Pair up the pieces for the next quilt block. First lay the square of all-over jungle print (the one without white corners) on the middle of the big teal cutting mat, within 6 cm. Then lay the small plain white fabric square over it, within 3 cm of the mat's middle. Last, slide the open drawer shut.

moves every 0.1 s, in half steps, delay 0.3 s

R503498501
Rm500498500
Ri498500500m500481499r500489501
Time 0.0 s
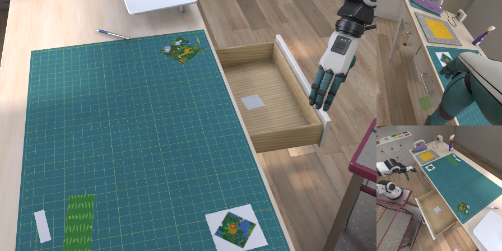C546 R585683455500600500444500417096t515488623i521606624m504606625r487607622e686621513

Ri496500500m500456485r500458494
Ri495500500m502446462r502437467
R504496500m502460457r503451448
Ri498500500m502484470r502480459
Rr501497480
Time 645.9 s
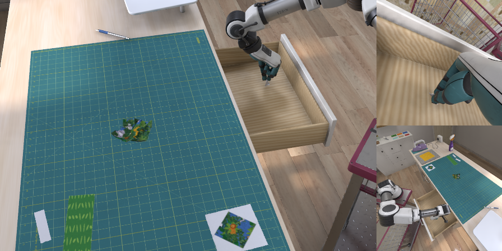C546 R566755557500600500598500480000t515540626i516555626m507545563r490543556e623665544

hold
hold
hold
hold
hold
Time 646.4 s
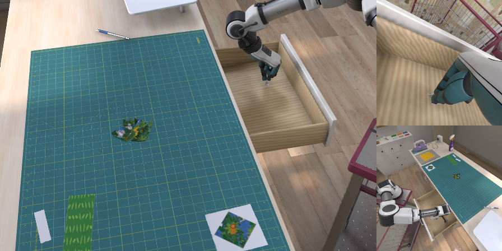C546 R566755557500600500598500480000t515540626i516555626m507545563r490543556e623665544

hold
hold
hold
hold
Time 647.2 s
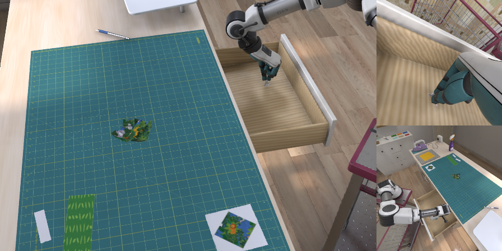C546 R566755557500600500598500480000t515540626i516555626m507545563r490543556e623665544

hold
hold
hold
hold
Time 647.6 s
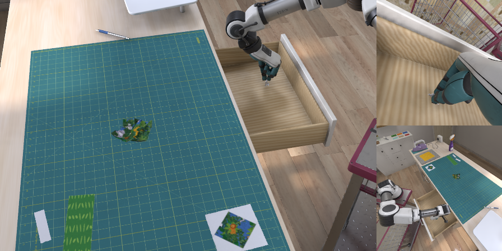C546 R566755557500600500598500480000t515540626i516555626m507545563r490543556e623665544

hold
hold
hold
hold
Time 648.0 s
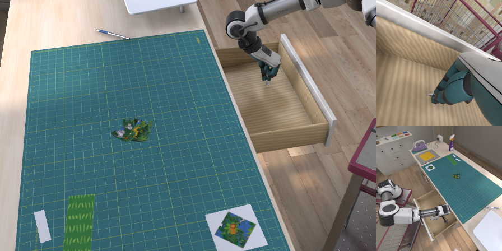C546 R566755557500600500598500480000t515540626i516555626m507545563r490543556e623665544

hold
hold
hold
hold
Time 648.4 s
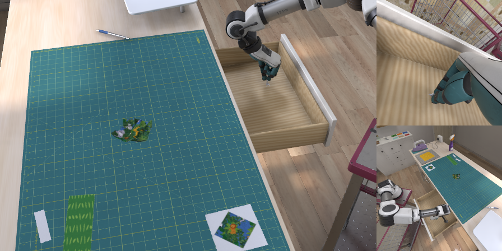C546 R566755557500600500598500480000t515540626i516555626m507545563r490543556e623665544

hold
hold
hold
hold
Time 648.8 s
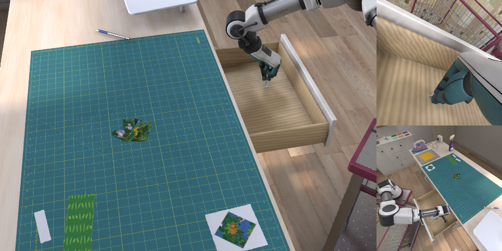C546 R566755557500600500598500480000t515540626i516555626m507545563r490543556e623665544

hold
hold
hold
hold
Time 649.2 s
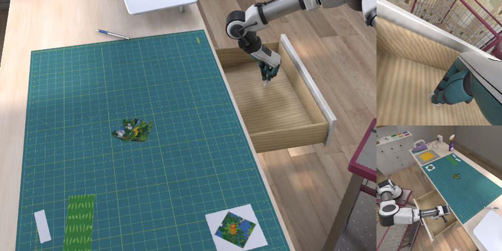C546 R566755557500600500598500480000t515540626i516555626m507545563r490543556e623665544

hold
hold
hold
hold
